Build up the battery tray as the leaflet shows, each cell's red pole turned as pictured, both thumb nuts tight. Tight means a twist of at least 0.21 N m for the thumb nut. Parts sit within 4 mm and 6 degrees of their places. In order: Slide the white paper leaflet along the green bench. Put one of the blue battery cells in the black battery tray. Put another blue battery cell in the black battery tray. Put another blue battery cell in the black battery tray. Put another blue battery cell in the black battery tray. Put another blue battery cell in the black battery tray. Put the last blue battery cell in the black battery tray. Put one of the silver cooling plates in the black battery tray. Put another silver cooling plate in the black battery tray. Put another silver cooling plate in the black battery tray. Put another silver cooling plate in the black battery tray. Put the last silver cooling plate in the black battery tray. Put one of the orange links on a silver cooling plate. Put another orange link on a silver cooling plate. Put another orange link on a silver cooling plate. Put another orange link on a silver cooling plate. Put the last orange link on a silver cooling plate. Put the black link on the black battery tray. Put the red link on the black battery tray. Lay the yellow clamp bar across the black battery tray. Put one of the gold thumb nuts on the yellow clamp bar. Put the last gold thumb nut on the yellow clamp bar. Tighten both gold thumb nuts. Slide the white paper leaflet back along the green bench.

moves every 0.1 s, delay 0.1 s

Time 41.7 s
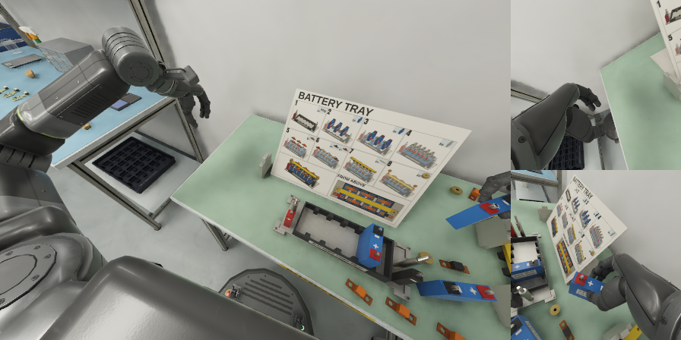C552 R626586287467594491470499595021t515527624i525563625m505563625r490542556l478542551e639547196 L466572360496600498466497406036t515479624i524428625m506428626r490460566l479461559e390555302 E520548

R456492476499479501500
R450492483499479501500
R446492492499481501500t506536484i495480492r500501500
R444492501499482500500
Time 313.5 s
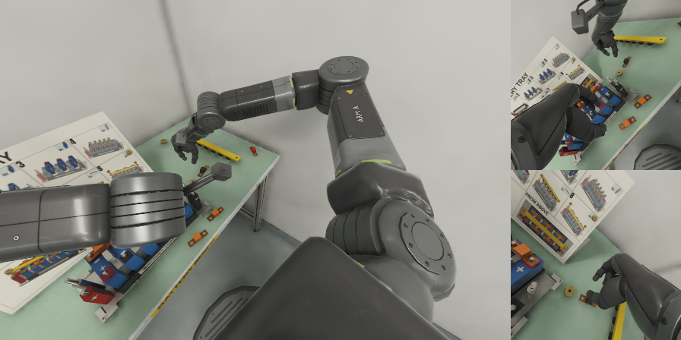C548 R455607355496600494406499535012t516528625i515566626m506544572r490539563l478540558e556536348 L470587300499600496565497424036t515478624i524428625m506427625r490460566l479461559e409534253 E458545

R509502523502497499500m500500502r500501502l501500501 L502524501
R504500511 L500514499
L501506498
L501501498
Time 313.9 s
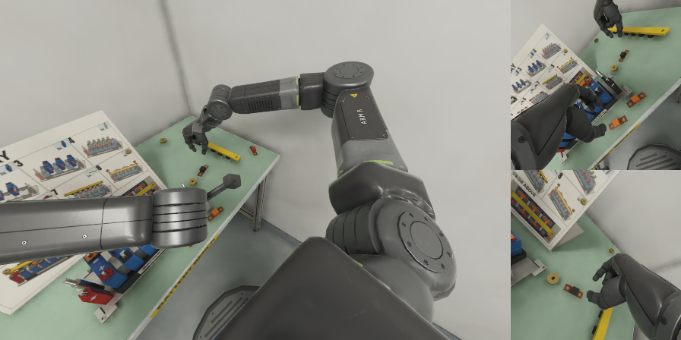C548 R460608365498600495405500531011t515528625i515566626m506544574r490540565l479539559e559538348 L472597301500600495569496427036t515478624i524428625m506427625r490460566l479461559e412540256 E458545

hold
hold
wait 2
L499499498
R499499497 L498499497
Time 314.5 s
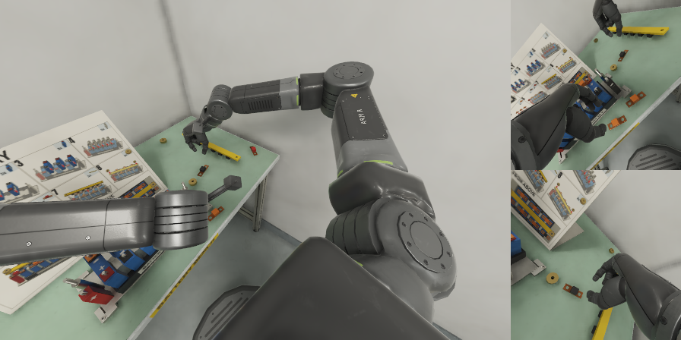C548 R460608366498600496405499531011t515528625i515566626m506544574r490540566l479540560e559538348 L472598301500600495568496427036t515478624i524428625m506427625r490460566l479461559e412540257 E458545

hold
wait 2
Lt500501500i500499500
Lt500506501i499492502m500507497
L500499499t500517502i496481502m499521482
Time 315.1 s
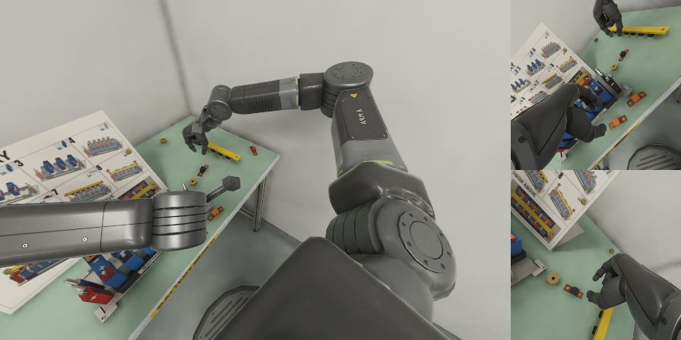C548 R460608365498600496405499531011t515528625i515566626m506544574r490540566l479539560e559538348 L472598301500600495568496427036t515479624i524427625m506427625r490460566l479461559e412540256 E458545

Lt500524501i495476500m499528462
Lt501524499i494479498m500519461
Lt500518496i495485496m501507470
Lt500510497m501502488
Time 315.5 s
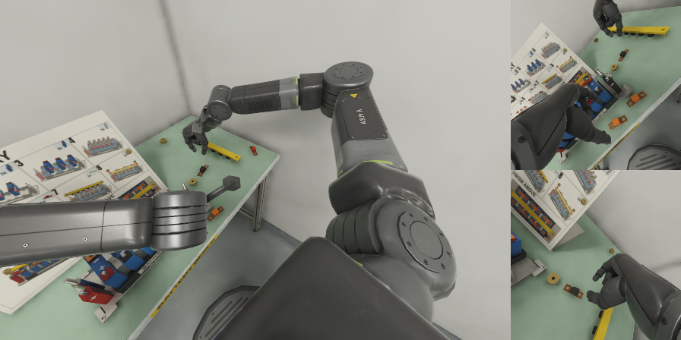C548 R460608365498600496405499531011t515528625i515566626m506544574r490540566l479539560e559538348 L472598301500600495568496427058t515502626i519403626m505455590r490460566l479461559e412540256 E458545

Lm501501494
Lm500500497
Lt500501500
hold
hold
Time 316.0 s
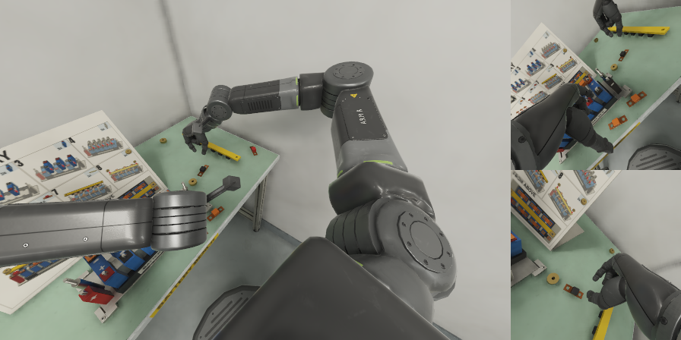C548 R460608365498600496405499531011t515528625i515566626m506544574r490540566l479539560e559538348 L472598301500600495568496427072t515512623i515395623m506456575r490460566l479461559e412540256 E458545

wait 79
L500502499t500490502i499512502
L500506499t500484502i499518502
L501507498t500485501i500517501
L501507498t500489500i500512500
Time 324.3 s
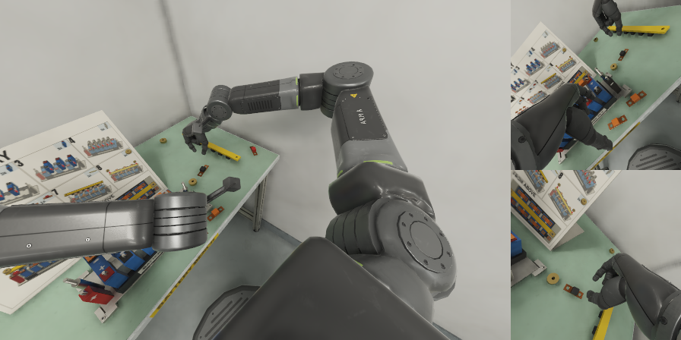C548 R460608365498600496405499531011t515528625i515566626m506544574r490540566l479539560e559538348 L472599301500600495568496427058t515504625i515405625m506456575r490460566l479461559e412541257 E458545

L500507498t500491499i500512500
L500507498t500488500i500512500
L500509499t500488500i500510500
L500510499t500489500
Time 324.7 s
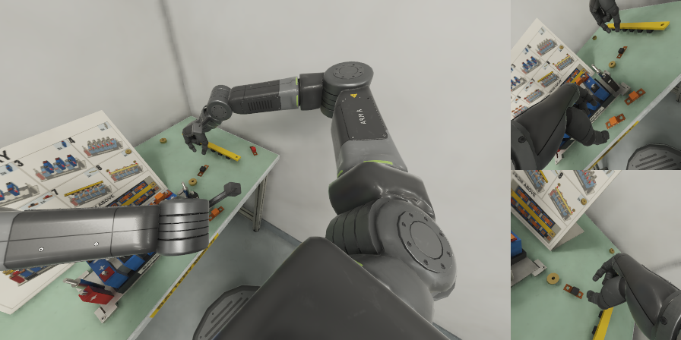C548 R460608365498600496405499531011t515528625i515566626m506544574r490540566l479539560e559538348 L472603301500600495568496427036t515490624i515422625m506456575r490460566l479461559e412543257 E458545

L500511498t500499500i500503500m500500499
L500511498t500495499i501509499m500500498r500500498l500500499
L500511499t500498500i500501500m500501500r499500500l500500501
L500512499t500496499i500504499m500500501l501500500e502505502
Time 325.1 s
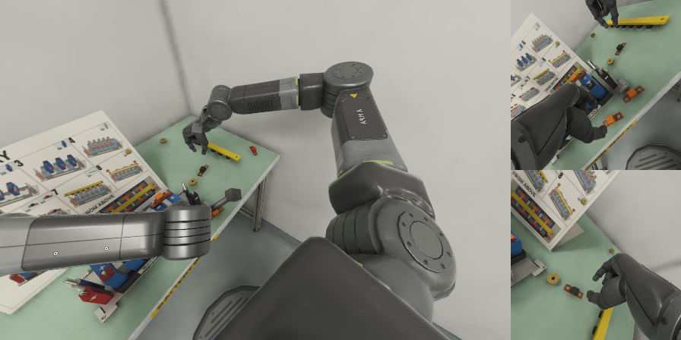C548 R460608365498600496405499531011t515528625i515566626m506544574r490540566l479540560e559538348 L472608301500600495568496427024t515482624i515428625m506456574r490460566l479461559e412546258 E458545

L500518499t500499500i500497500r500500501l500500501e504508503
L501524499i500498500e504513503
L501524499e504515503
L500520499t500498500i500501500
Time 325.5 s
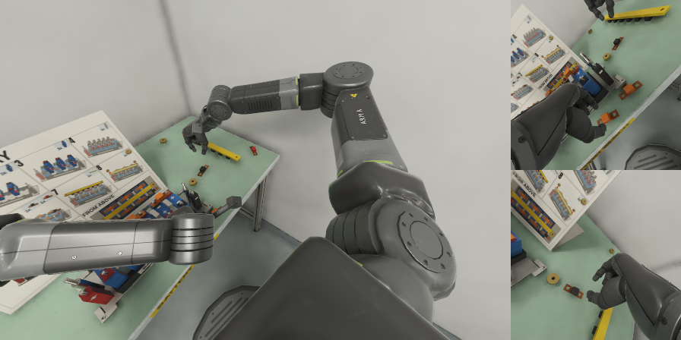C548 R460608365498600496405499531011t515528625i515566626m506544574r490540566l479539560e559538348 L472616301500600495568496427021t515478624i516429625m506456574r490460566l478461560e413550259 E458545

L500512498t500496500i500503500
L500504499
R500498498 Lt500496500i500503500
Lt500497500i500503500
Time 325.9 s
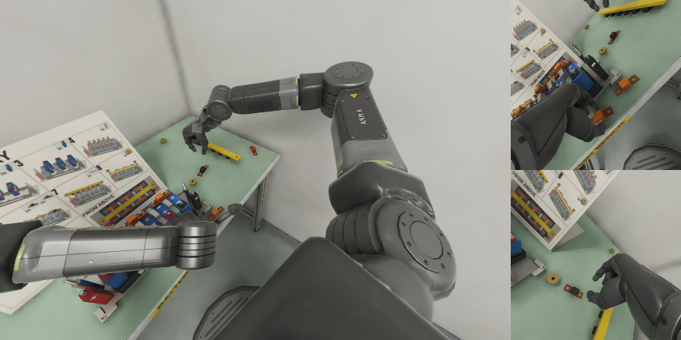C548 R460608365498600496405499531011t515528625i515566626m506544574r490540566l479539560e559538348 L472621301500600495568496427017t515475624i516431625m506456575r490460566l478461560e414554259 E458545

Lt500497500i500503500
Lt499497500i499503500
Lt499497500i499503500
Lt500497500i500504500
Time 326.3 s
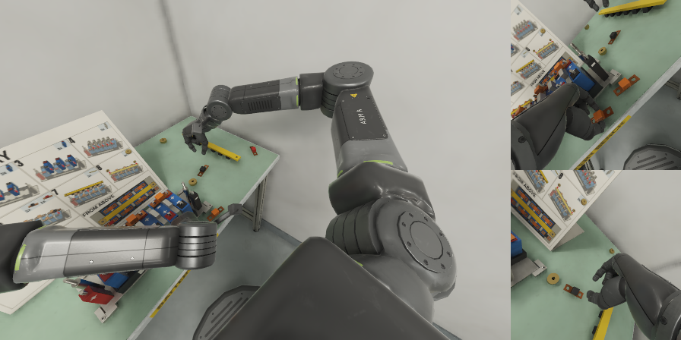C548 R460608365498600496405499531011t515528625i515566626m506544574r490540566l479539560e559538348 L472621301500600495568496427012t515472624i516434625m506456575r490460566l478461560e414554259 E458545

Lt500497500i500504500
Lt500497500i500504500
Lt500497500i500504500
Lt500501500i500501500
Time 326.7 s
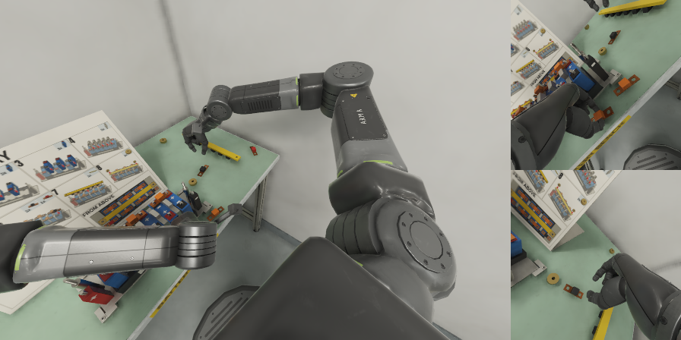C548 R460608365498600496405499531011t515528625i515566626m506544574r490540566l479539560e559538348 L472621301500600495568496427007t515469624i515437625m506456575r490460566l478461560e414554259 E458545

Lt501495498i501506498m500500499r500500499l501500499
L500498498t501488496i502512495m500500497r500500497l501500497
L500494498t502483494i503516494
L499484499t502484495m500500497r500500497l501500497
